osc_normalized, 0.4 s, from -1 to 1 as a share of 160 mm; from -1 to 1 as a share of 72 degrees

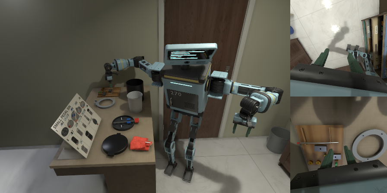R 102 -759 1006, 1 1 -100, 74 67 1, 35. L 341 450 1041, 0 -1 -100, -1 -100 1, 60. Base. Camera 1295 359 1773, -75 -44 -50, -49 87 -5

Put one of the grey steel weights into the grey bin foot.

[-0.334, -0.418, -0.207, -0.001, 0.003, -0.184, 0.37, 0.000, 0.000, 0.000, 0.000, 0.000, 0.000, -0.09, 0.000, 0.000, 0.000]
